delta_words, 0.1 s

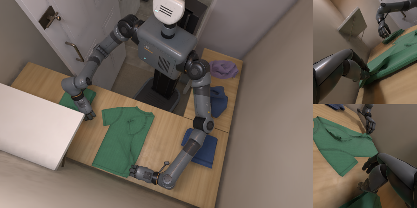R -315 1009 295, -1 100 0, 44 0 -90, 40, tips 17 18 124, 26 75 124, 6 75 125, -15 76 121. L -46 1035 -29, -58 80 14, 78 60 -20, 0, tips 17 -37 125, 24 -53 126, 6 -51 126, -13 -47 121. Base. Camera 1887, 8 94 33, 100 -8 0

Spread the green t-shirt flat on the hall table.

R right 0 close 1t500499500i500499500m500500500r500500500 L right 1 up 7 near 1 tipnear 1 tipright 4 open 1t503472487i498518492m500509494r500500500 B500500500
